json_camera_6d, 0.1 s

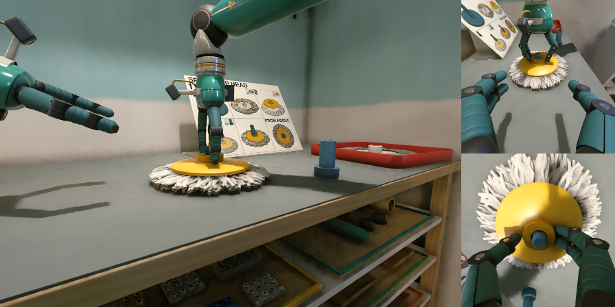R -39 -2 446, 0 99 14, -25 -14 96, 56, tips 0 -37 146, 12 36 147, -12 36 147. L -193 -50 337, 77 30 56, 52 22 -83, 99, tips 0 59 146, 12 -58 147, -12 -58 147. Base. Camera 114, 0 -99 -14
{"right": {"position": [-0.039, -0.002, 0.446], "rotation": [-0.969, 0.034, -0.244, -0.247, -0.135, 0.960], "gripper": 0.056, "thumb": [0.000, -0.037, 0.146], "index": [0.012, 0.036, 0.147], "middle": [-0.012, 0.036, 0.147]}, "left": {"position": [-0.193, -0.050, 0.337], "rotation": [0.373, -0.928, -0.010, 0.521, 0.218, -0.825], "gripper": 0.099, "thumb": [0.000, 0.059, 0.146], "index": [0.012, -0.058, 0.147], "middle": [-0.012, -0.058, 0.147]}, "base": [0.000, 0.000, 0.000]}

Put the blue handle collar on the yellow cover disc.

{"right": {"position": [-0.039, -0.002, 0.446], "rotation": [-0.969, 0.034, -0.244, -0.247, -0.135, 0.960], "gripper": 0.062, "thumb": [0.000, -0.040, 0.146], "index": [0.012, 0.039, 0.147], "middle": [-0.012, 0.039, 0.147]}, "left": {"position": [-0.193, -0.050, 0.337], "rotation": [0.373, -0.928, -0.010, 0.521, 0.218, -0.825], "gripper": 0.100, "thumb": [0.000, 0.059, 0.146], "index": [0.012, -0.058, 0.147], "middle": [-0.012, -0.058, 0.147]}, "base": [0.000, 0.000, 0.000]}
